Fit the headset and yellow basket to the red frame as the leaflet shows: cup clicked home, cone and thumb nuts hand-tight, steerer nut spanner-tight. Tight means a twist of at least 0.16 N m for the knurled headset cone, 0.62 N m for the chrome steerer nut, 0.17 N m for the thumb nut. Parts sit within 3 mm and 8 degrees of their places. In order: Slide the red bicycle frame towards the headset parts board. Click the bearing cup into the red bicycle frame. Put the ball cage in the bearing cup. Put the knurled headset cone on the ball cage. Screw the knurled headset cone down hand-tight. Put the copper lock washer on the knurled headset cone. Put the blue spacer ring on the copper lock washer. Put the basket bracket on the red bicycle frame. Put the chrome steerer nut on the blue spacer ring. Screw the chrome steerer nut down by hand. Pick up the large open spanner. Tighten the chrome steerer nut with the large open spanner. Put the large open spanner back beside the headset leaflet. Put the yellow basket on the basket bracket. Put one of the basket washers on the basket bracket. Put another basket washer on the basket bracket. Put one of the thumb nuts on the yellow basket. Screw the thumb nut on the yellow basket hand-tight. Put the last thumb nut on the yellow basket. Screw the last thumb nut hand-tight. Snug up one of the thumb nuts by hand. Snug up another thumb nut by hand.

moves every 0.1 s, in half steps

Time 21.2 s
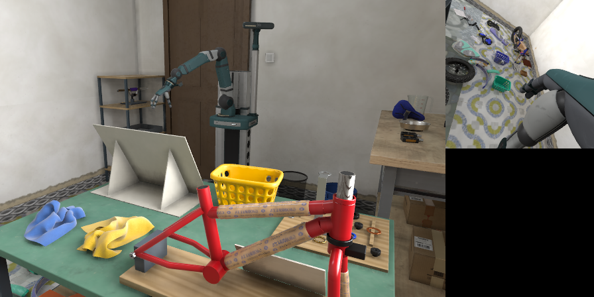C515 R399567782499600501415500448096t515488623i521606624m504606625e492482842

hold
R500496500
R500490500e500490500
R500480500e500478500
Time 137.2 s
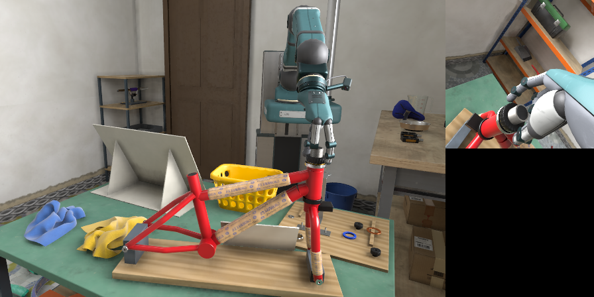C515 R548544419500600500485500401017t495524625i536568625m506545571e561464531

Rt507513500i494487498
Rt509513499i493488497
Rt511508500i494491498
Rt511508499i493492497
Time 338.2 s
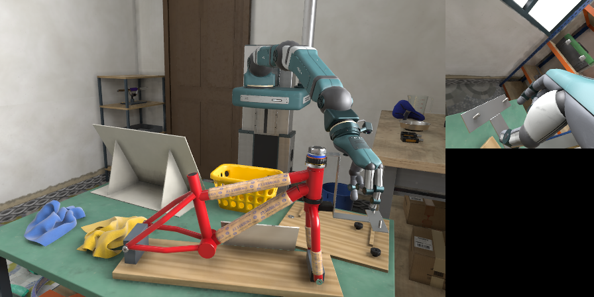C515 R573567413502599488515488402033t515513625i515580626m506543574e551491530

hold
hold
R493518508
R486538513500502500500
R484550513
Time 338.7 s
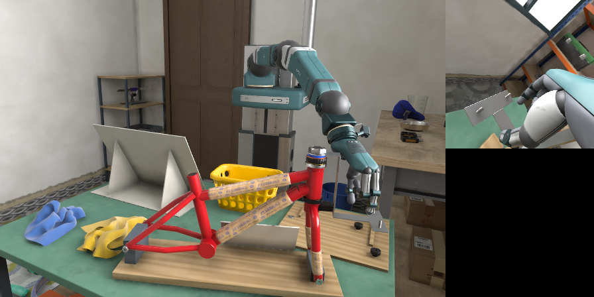C515 R572571414502599488514488402033t515513625i515580626m506543574e551490530

R490550510
R496536511
R501516512
R503504516
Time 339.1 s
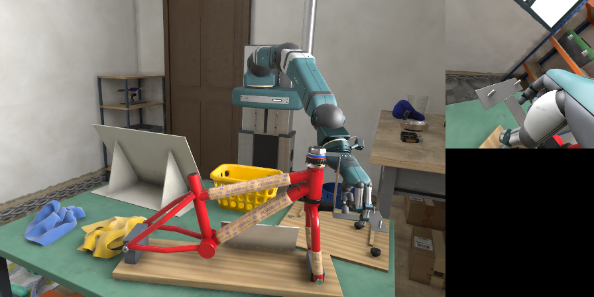C515 R571578416502599488514488402033t515513625i515580626m506543574e551492530

R505502515
R505500515500498500500
R506498517
R506500519i501495500
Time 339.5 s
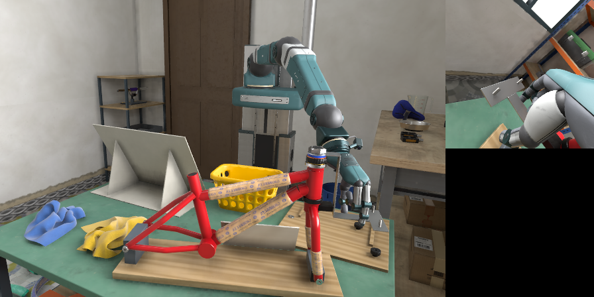C515 R571578419502599488514488402036t515513625i514585626m506543574e551487530

R508500519i501493500
Ri501492500
hold
Ri502491499
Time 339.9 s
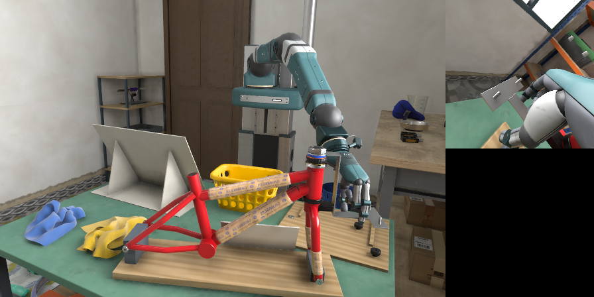C515 R572578421502599488515488402035t515513625i514584626m506543574e551484530

Ri502490499
hold
Ri501492500
hold
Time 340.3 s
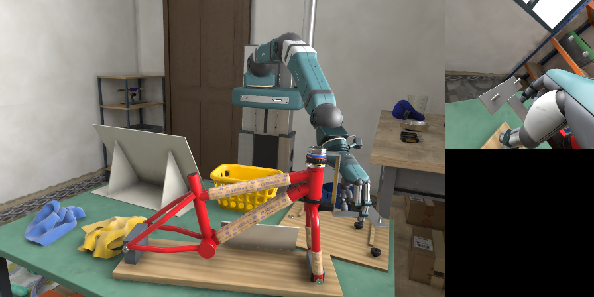C515 R572578421502599488515488402034t515513625i515581625m506543574e551485530

Ri501493500
hold
hold
Rt500495500i501499500
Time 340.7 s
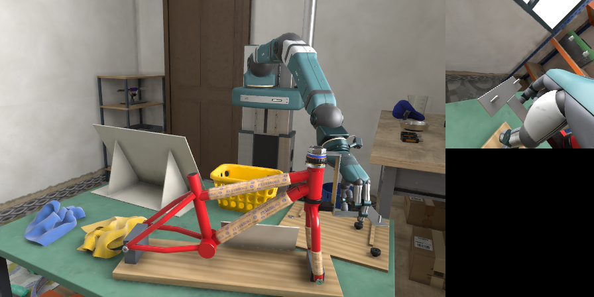C515 R572578421502599488515488402033t515513625i515579625m506543574e552485530

Rt500491500i501506500
Ri501508500
R500498502i500508500
Ri499506500
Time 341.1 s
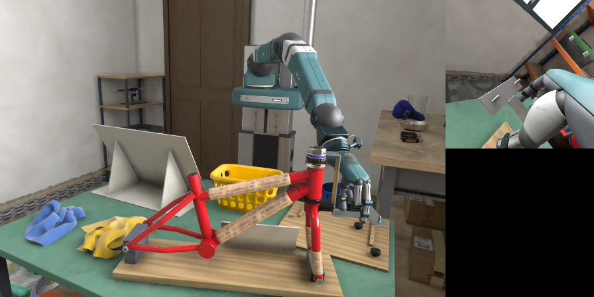C515 R572578422502599488515488402044t515505625i516586626m506543574e552484530

hold
hold
hold
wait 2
R500478500
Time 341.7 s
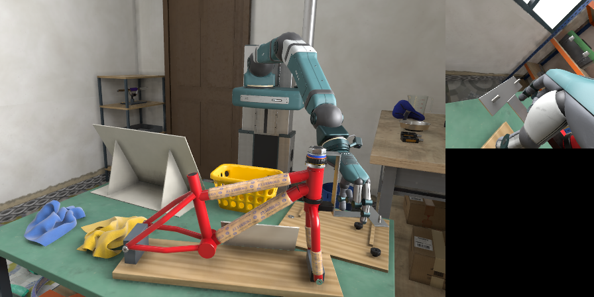C515 R572578422502599488515488402047t515504625i515589626m506543574e552484530

R500454500
R500428500
R500412500
R498402500
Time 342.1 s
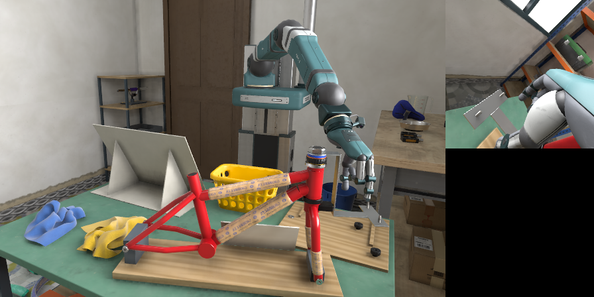C515 R572562421502599488515487402047t515504625i515589626m506543574e551474532

R494400501
R480400502504502501500t500505500i500495500m500500499
R464406502506504501500t500504500i500496500m501500500
R445414501508508500500t500504500i500496500
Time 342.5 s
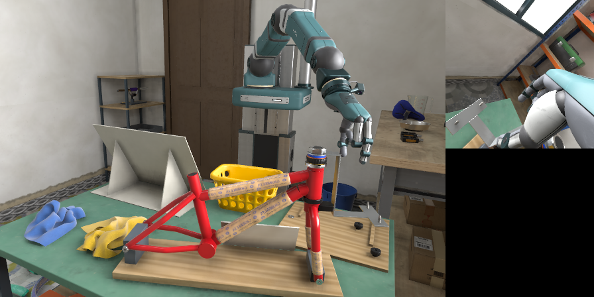C515 R567542422501599490513490401042t515508625i515586626m506543574e549462536

R431424504511510502500t500504500i500496500
R426434505513510501500i500495500
R429440505511510502500t500503500
R441452502508508500500t500503500i500495500m499500500
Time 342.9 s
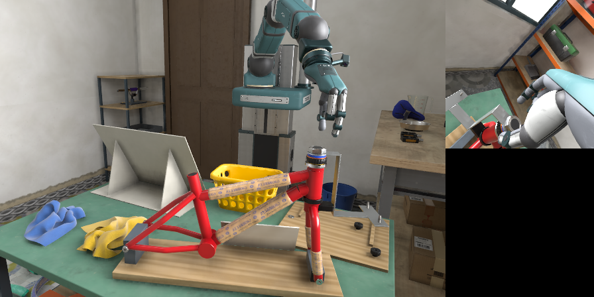C515 R553529423500600498505498400036t515511625i515581626m507543574e543456539

R457464501506506501500t500503500i500496500
R478482501t501503500
R490494500502502500500t501504500
R496500501t500503500i500496500
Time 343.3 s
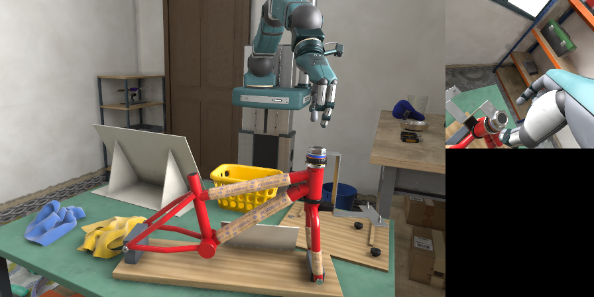C515 R549525423500600500503500400031t515515625i515578626m506543574e541456539

Rt500507499i500491499m500500497
R499502504t500501500i499500500m501500500
R490510519498498502500i500503500m500500501
R478518539
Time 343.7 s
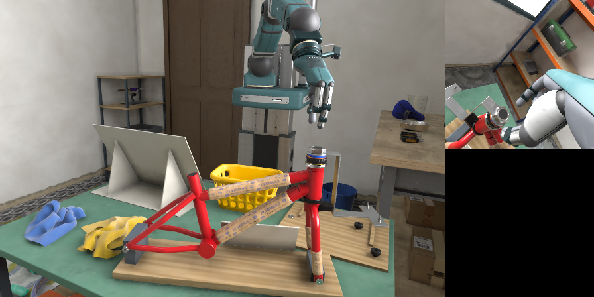C515 R547527426499600499504499400027t515517624i515576625m506543574e541454540

R462526563499500504500i500502500
R453534579499498506500
R451540588499498506500
R449542588499500506500
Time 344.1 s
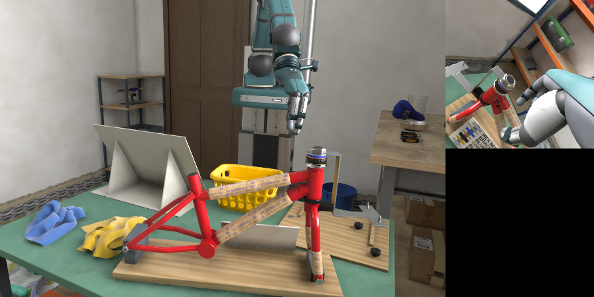C515 R538534442495600498504498400028t515517625i515577625m506543575e538441549

R447542589500500508500
R446542591500500508500
R449542588500500508500
R447542589500502508500
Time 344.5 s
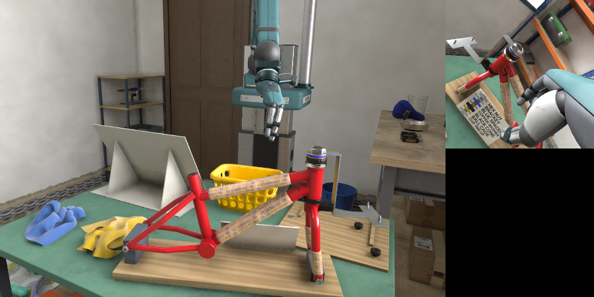C515 R527543461490599496504497400028t515517625i515577625m506543575e534433557

R447542589500502508500
R445542589502502508500
R447542589502504508500
R447542589500504508500
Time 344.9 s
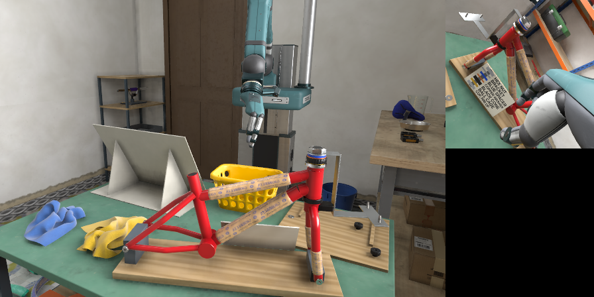C515 R516552480484599496502496400028t515517625i515577625m506543575e530430562

R447542589500504508500
R445542589502506508500
R445542589502508508500
R445542589502508508500
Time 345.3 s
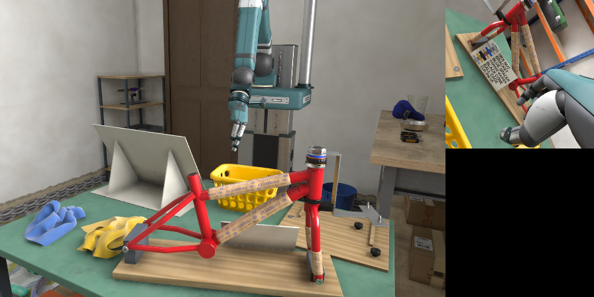C515 R505560498478598497498496400028t515517625i515577625m506543575e525429564

R445542589502508508500
R445542589502510508500
R445542589502512508500
R445542589502512508500
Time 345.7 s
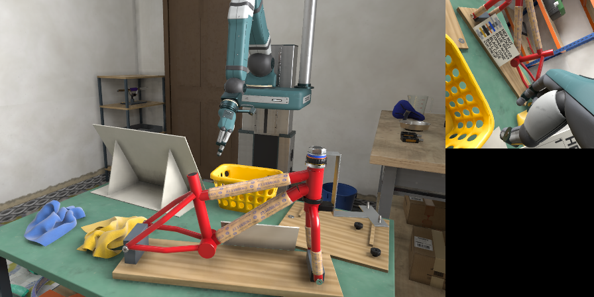C515 R495569517473596499491497400028t515517625i515577625m506543575e517432563

R445542589502514510500
R443542590502516510500
R443542590504516507500
R445542589504518507500
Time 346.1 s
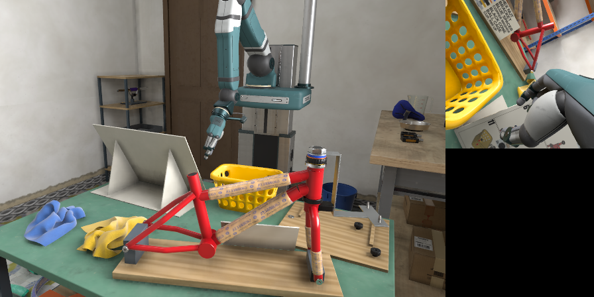C515 R484578535468595504480497402028t515517625i515577625m506543575e505438561

R444544592504520509500
R444544592504520509500
R445542589506520507500
R445540589506522507500
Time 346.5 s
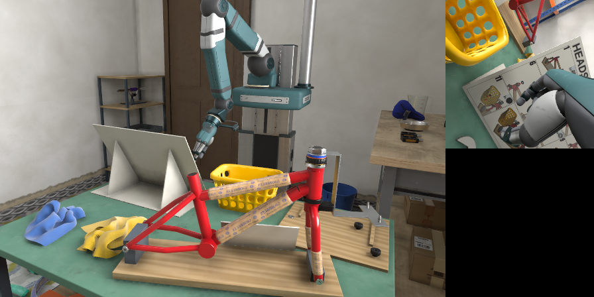C515 R473587554464593512466499406028t515517625i515577625m506543575e489449564

R445540587506522507500
R448540584506522507500
R457532568503518505500
R470522549503514505500
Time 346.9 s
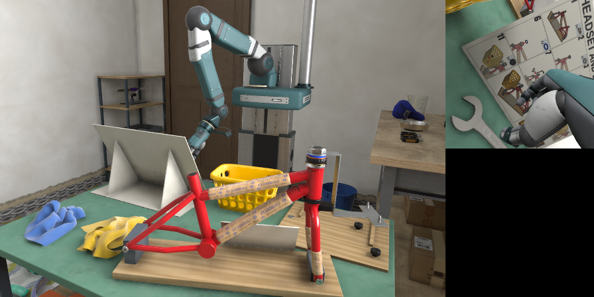C515 R464594569462591520453500412028t515517625i515577625m506543575e474459572

R483510526
R494504511
hold
hold
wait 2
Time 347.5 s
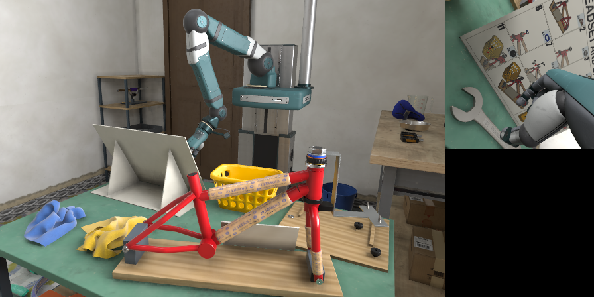C515 R462595571462590521451500413028t515517625i515577625m506543575e472461574

R498500500
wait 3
Rt500499500i500502500
Rt500493501i500509501
Rt500483501i500515501
Rt500476499i500523499
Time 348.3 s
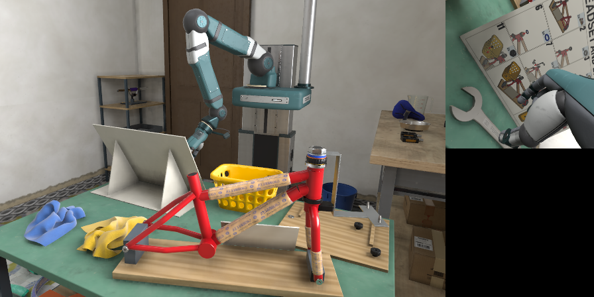C515 R462595571462590521451500413039t515510625i515585626m506543575e472461574

Rt500478498i500520497
hold
hold
Rt500498499
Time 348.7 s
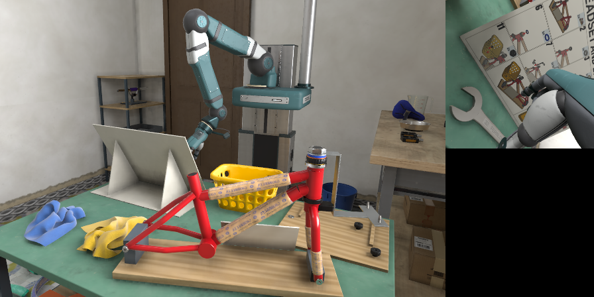C515 R462595571462590521451500413068t515489623i515602625m506543575e472461574

hold
Rt500499500
hold
hold
hold
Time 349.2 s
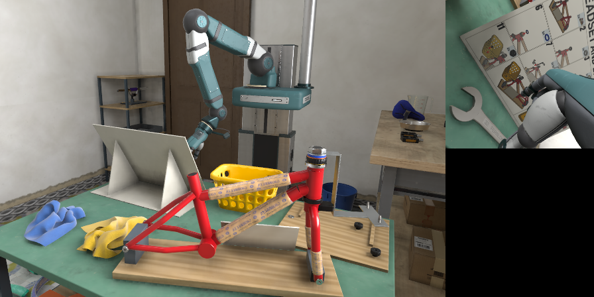C515 R462595571462590521451500413070t515488623i515601625m506543575e472461574

R481510508500504500500t500507502i500499501
R459522517502508502500t500514503i500492502m500500498
R436534526503512504500t500514501i500490500m500501500
R423542531503512505500t500511498i500489497
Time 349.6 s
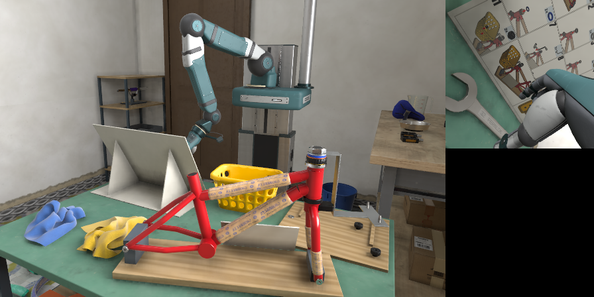C515 R452600575462589525446500416052t515501625i515592626m506544574e468465578

R421550533503512505500t500507495i500493495m500500501
R432556529503510505500t500508490i501490485
R459554519t501511484i501489484
R485546507t501510486i501490487
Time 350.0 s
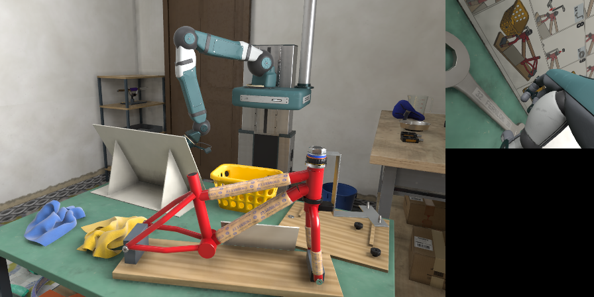C515 R441611580461587529441500419033t516513613i516578610m506544575e461475584

R498528502t500506496i499500500
Rt499507498i500495499m500500497
R500500500500500500500t499502499i500500498m501500500
Rt500503500i502493495m500500499
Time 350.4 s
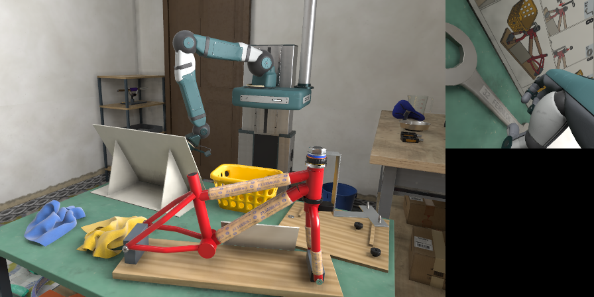C515 R441614580461587529441500419025t516519608i516575608m506543573e460479584

Rt501511495i502487494m500500497
R500502500t500500498i500497500m500500501
R502518500t500498498
R502534500t500496500i499503502m500500502
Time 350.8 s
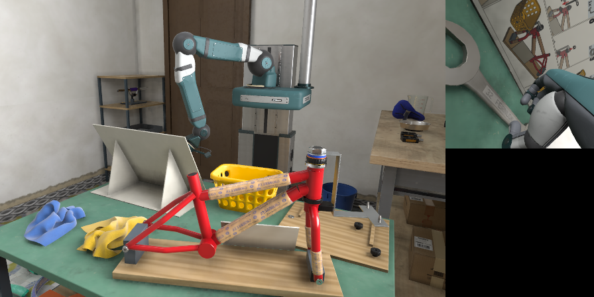C515 R441616580461587529441500419021t516521606i517570607m506543574e460481584

R502538498t500501500i500498500m500500498
R502532498t500499500i500500501m500501500
R500518500t500502500i500498500m500500499
Rt501501500i500502501m500500502
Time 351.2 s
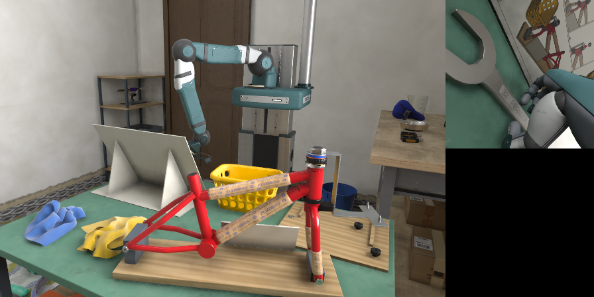C515 R441622580461587529441500419019t516522606i517569607m506544573e459487584

Ri500502501
Ri500503501
Ri499503501
Ri499503501
Rt500505500i500497501
R500502500i500496500
Ri500495500
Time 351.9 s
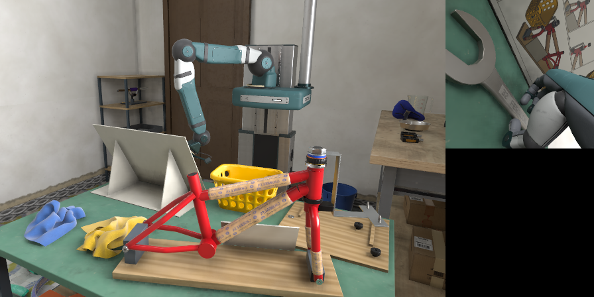C515 R441622580461587529441500419017t517525606i517570608m506543574e459487584

Rt500498500i501495500
Ri500495500
Ri500496501
Ri500496501
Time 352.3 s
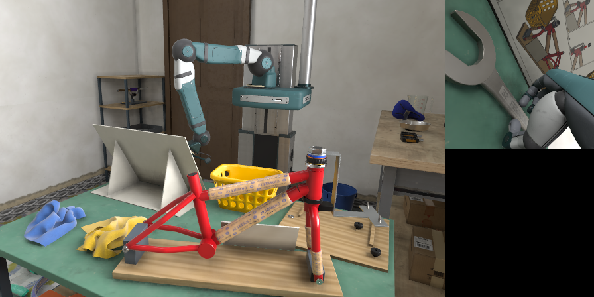C515 R441621580460587529441500419014t517524606i518563608m506543574e459487584

Ri500496501
Ri501495500
Rt500502499i500498499
Rt501506498i501495497m500500498
Rt501510497i502492496m500500497
Ri502490495m500500497
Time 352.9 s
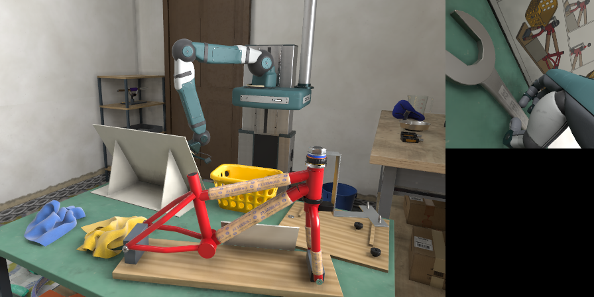C515 R441621580461587529441500419011t517527606i518563608m506544572e459487584

Rm500500497
R500498502i501490495m500500497
R501490504m500500497
R501484504m500500497
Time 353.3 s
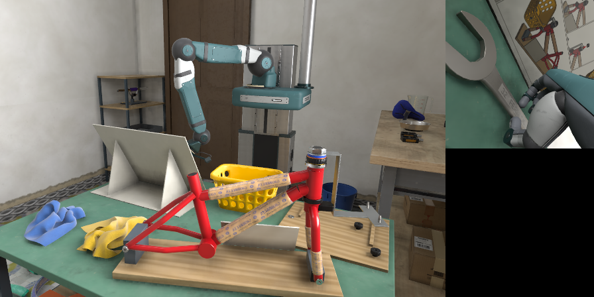C515 R441620580461587529441500419010t518528607i518562608m506544569e459486584

R501482506
R501488504t500508496i502490496m500500497
R498496502t501506498i501495499m500500497
R500500500t501506499i501496500m500500497
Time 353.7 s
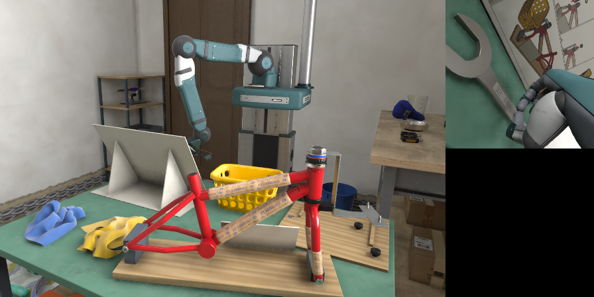C515 R441618581461587529441500419000t518536603i520551603m506544565e459484584

Rt501505499i501496500m500501498
Rt500504499i500495500m500501498
Rt500505499i500494499
Rt500506498m500501499
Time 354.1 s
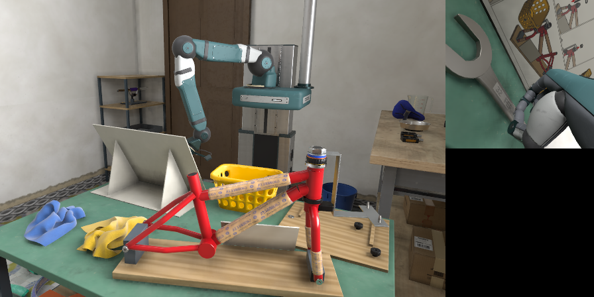C515 R441618581461587529441500419000t518538604i520549605m506545563e459484584

Rt500507498i501493498
R504492499t500508497i501493497
R505480497500498500500t501509496
R507474496t501510496
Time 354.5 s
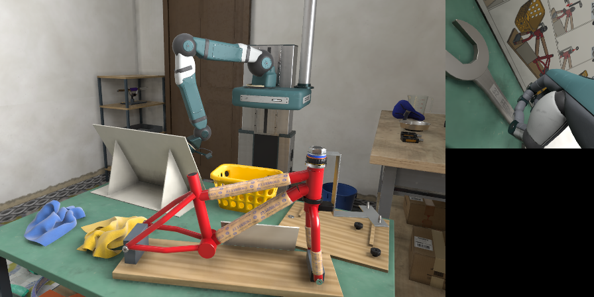C515 R442616580460587529441500419000t518539605i520549606m506545563e460482584

R510474498
R508482498
Ri501493495
Rt501509495
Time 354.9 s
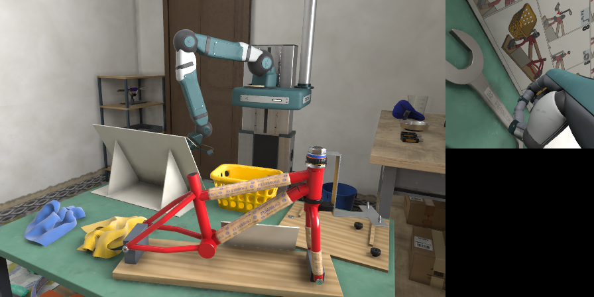C515 R443613580460587528442500419000t517539606i520549607m506545563e461478583

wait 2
Rt502507498i501495500
Rt502498508i498510513m500500502
Rt498476519i495535520m500499505
Rt496456517i496548515m500497508
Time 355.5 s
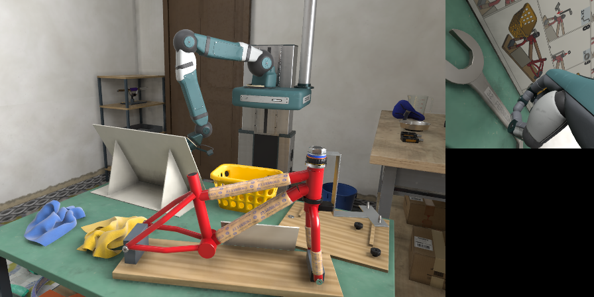C515 R443613580460587529442500419002t518535615i518560621m506545565e461479583

Rt498456510i497543504m500499509
Rt499470499m500500507
Rt500485497i500511497
hold
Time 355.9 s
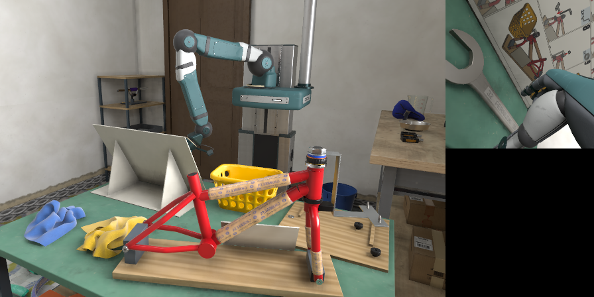C515 R443613580460587529442500419067t515491624i515603625m506544574e461479583

hold
hold
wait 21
R497510496500498500500t500508502i500495501
R495520495t500516502i500487501
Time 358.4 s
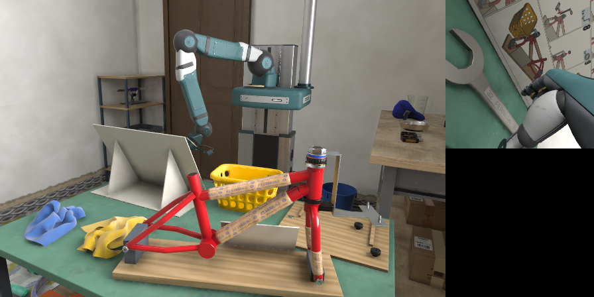C515 R443613580460587529442500419069t515489623i515602625m506544574e461479583

R495526495t500516501
R498526498t500511500
R500518500t500509499i500493499
Rt500512500i500490500
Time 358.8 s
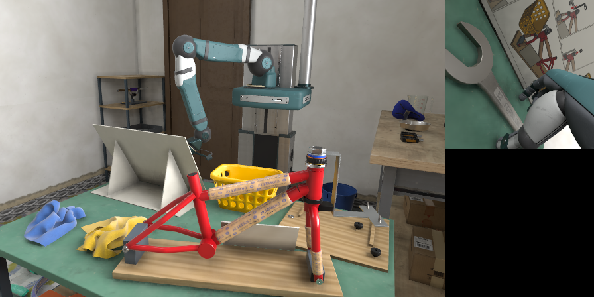C515 R442618579460587528442500418047t514505624i515590625m506544574e460484583

Rt501512500i501489500
R500504500500500500500t502512500i501488500
Rt502509500i501489500
Rt502504500i501494500
